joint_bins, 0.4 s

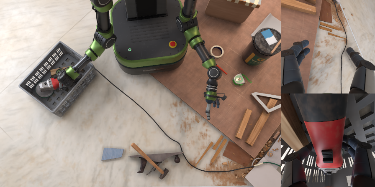R joints 55 2 79 -49 -82 -52, 245 -645 53, 5 -35 -93, 97 23 -3, 59, tips 0 -38 144, 12 37 147, -12 39 146. L joints 19 -7 96 65 -40 80, 585 301 217, 64 16 -75, 65 -64 42, 98, tips 0 58 146, 12 -57 147, -12 -57 147. Torso joints 4. Camera 835 -166 1648, -27 4 -96, 11 99 1

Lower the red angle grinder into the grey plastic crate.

128 128 127 128 129 129 130 128 107 132 128 146 131 128 146 130 128 128 128 128 128 128 198 128 128 128 128 128 128 128 128 128 128
